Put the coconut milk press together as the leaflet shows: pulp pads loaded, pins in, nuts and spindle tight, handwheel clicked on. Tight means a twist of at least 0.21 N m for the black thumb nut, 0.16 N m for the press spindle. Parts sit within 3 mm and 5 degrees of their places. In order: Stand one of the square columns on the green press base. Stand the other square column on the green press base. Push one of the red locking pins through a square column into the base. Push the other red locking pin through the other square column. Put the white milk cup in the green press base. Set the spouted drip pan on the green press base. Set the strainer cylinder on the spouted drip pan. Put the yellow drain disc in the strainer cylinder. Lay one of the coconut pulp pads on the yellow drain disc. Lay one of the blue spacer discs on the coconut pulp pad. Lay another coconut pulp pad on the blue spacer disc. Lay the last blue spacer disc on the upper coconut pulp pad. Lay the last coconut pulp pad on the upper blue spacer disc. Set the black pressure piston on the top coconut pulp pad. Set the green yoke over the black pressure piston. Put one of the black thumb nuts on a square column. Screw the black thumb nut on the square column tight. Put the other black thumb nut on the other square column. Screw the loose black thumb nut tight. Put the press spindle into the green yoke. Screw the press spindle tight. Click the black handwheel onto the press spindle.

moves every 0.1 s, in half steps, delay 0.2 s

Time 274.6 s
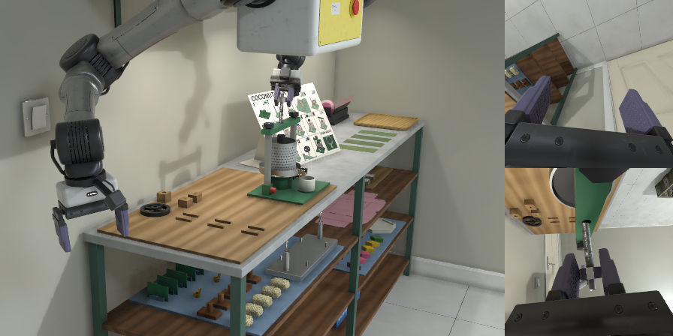C516 R527586760485573433598502480029e584498759 L433605524507600507415509449094e417539596

R500498500500500500500
hold
R499500502
R502506501
R504512499502500499500
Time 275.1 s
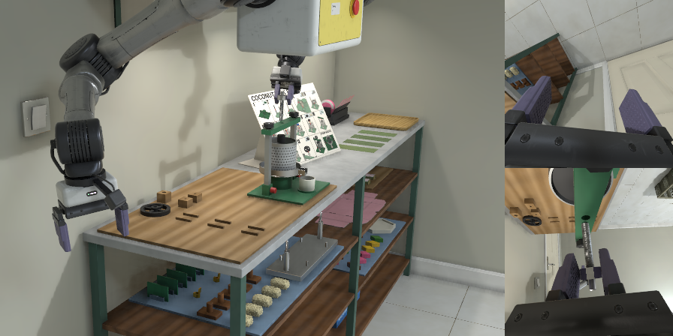C516 R527585760485573434598502480029e585497759 L433605524507600507415509449094e417539596

R504514499
R500514500500500500500
hold
R500502500
hold
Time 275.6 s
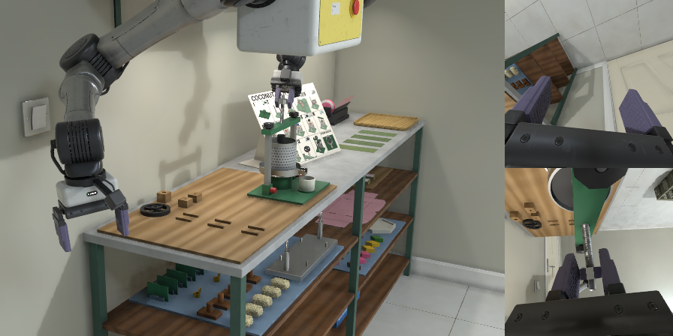C516 R527588760485574434598502480029e584498759 L433605524507600507415509449094e417539596

hold
R500516500
R500528500500500500514
R501522498500500500511
hold
hold
